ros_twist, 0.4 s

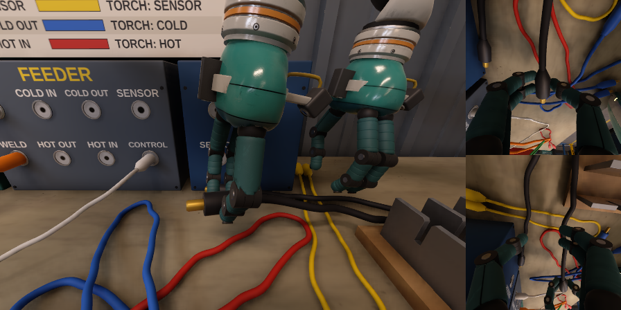R 433 -146 86, -4 17 -98, -99 -17 1, 49, tips 0 -34 145, 12 33 147, -12 32 147. L 359 8 89, -3 18 -98, -98 -20 -1, 17, tips 0 17 144, 12 -18 146, -12 -18 146. Base. Head 0 23. Camera 201 0 209, 92 0 -39, 0 -100 0

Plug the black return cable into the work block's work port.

right_twist: {linear: {x: 0.000, y: 0.015, z: -0.024}, angular: {x: 0.00, y: 0.00, z: 0.00}}
right_gripper: {position: 0.049}
right_thumb: {thumb_x: 0.000, thumb_y: 0.000, thumb_z: 0.000}
right_index: {index_x: 0.000, index_y: 0.000, index_z: 0.000}
right_middle: {middle_x: 0.000, middle_y: 0.000, middle_z: 0.000}
left_twist: {linear: {x: 0.000, y: 0.000, z: 0.000}, angular: {x: 0.00, y: 0.00, z: 0.00}}
left_gripper: {position: 0.003}
left_thumb: {thumb_x: 0.000, thumb_y: 0.000, thumb_z: 0.000}
left_index: {index_x: 0.000, index_y: 0.000, index_z: 0.000}
left_middle: {middle_x: 0.000, middle_y: 0.000, middle_z: 0.000}
cmd_vel: {linear: {x: 0.000, y: 0.000}, angular: {z: 0.000}}
head: {pan: 0.00, tilt: 0.00}
